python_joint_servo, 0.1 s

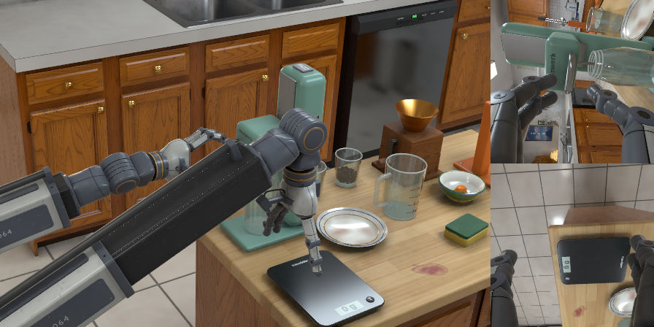R joints 0 114 269 0 -114 -90, 683 -170 1081, 0 0 -100, 0 100 0, 126, tips 0 -75 146, 12 74 147, -12 74 147. L joints -6 103 5 -30 -20 34, 706 149 1124, 99 8 -9, -8 -9 -99, 34, tips 0 26 146, 12 -25 146, -12 -25 146. Torso joints 542. Camera -49 -1140 1930, 47 74 -49, 85 -52 4
right.servo_j([0.001, 1.981, 0.269, 0.000, -1.982, -1.571])
right.gripper.move(0.126)
right.move_thumb(0.000, -0.075, 0.146)
right.move_index(0.012, 0.074, 0.147)
right.move_middle(-0.012, 0.074, 0.147)
left.servo_j([-0.097, 1.796, 0.005, -0.521, -0.356, 0.588])
left.gripper.move(0.034)
left.move_thumb(0.000, 0.026, 0.146)
left.move_index(0.012, -0.025, 0.146)
left.move_middle(-0.012, -0.025, 0.146)
torso.move(0.542)

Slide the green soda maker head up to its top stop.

left.servo_j([-0.071, 1.768, 0.004, -0.429, -0.255, 0.454])
left.move_index(0.012, -0.025, 0.147)
left.move_middle(-0.012, -0.025, 0.147)
